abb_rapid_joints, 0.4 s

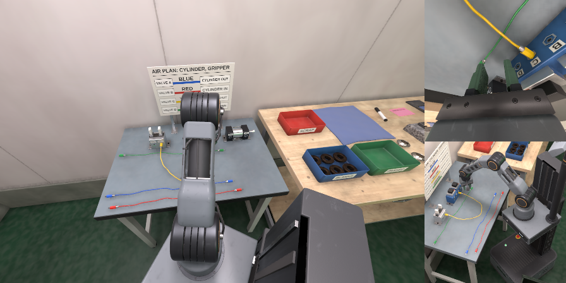R joints 68 40 94 -4 43 39, 241 -475 81, -2 -7 -100, 97 -25 0, 34. Torso joints 512. Base. Head -65 46. Camera -26 93 722, 29 -63 -72, -91 -42 0
MoveAbsJ [68.1,39.8,93.8,-4.1,43.2,39.5], vmax, fine, tool0;
g_MoveTo 33.5;
Set_torso [512.4];
Set_base [0.0,0.0,0.0];
Set_head [-65.2,45.8];

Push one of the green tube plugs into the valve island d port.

MoveAbsJ [69.6,40.7,93.2,-5.1,43.7,54.7], vmax, fine, tool0;
g_MoveTo 37.5;
Set_base [-0.1,0.0,0.0];
